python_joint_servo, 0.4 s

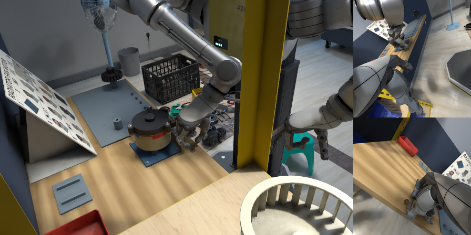R joints 112 6 -100 97 -106 86 -54, 460 120 20, 3 -15 -99, 97 -22 7, 9, tips 17 33 123, 18 69 124, 6 47 80, -11 43 71. L joints 89 121 -125 130 -53 34 108, 330 369 52, 0 -1 -100, -47 88 0, 104, tips 9 10 133, 26 -112 134, 7 -112 135, -11 -43 71. Torso joints 660. Base. Camera 901 583 553, -53 -63 -56, -72 69 -8
right.servo_j([1.961, 0.105, -1.751, 1.694, -1.846, 1.502, -0.940])
right.gripper.move(0.009)
right.move_thumb(0.017, 0.033, 0.123)
right.move_index(0.018, 0.069, 0.124)
right.move_middle(0.006, 0.047, 0.080)
right.move_ring(-0.011, 0.043, 0.071)
left.servo_j([1.561, 2.120, -2.174, 2.271, -0.921, 0.585, 1.893])
left.gripper.move(0.104)
left.move_thumb(0.009, 0.010, 0.133)
left.move_index(0.026, -0.112, 0.134)
left.move_middle(0.007, -0.112, 0.135)
left.move_ring(-0.011, -0.043, 0.071)
torso.move(0.660)
base.move(0.000, 0.000, 0.000)

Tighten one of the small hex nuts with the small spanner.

right.servo_j([1.957, 0.103, -1.755, 1.690, -1.851, 1.499, -0.940])
right.move_index(0.018, 0.070, 0.124)
left.gripper.move(0.103)
left.move_thumb(0.008, 0.010, 0.133)
left.move_middle(0.007, -0.113, 0.135)
